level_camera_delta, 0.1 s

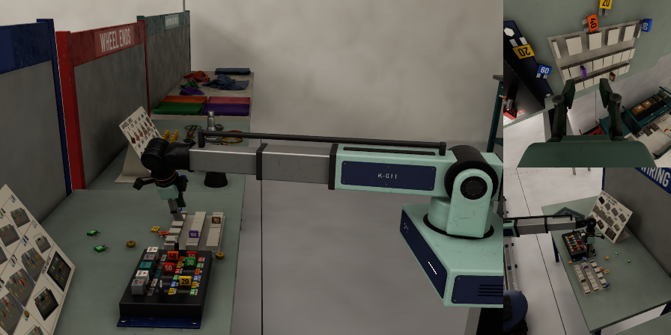R -207 602 1357, 19 90 40, 5 -42 91, 43. Base. Camera 1578, 1 32 95, 100 -2 0

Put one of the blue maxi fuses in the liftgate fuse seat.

R485508585489547522500
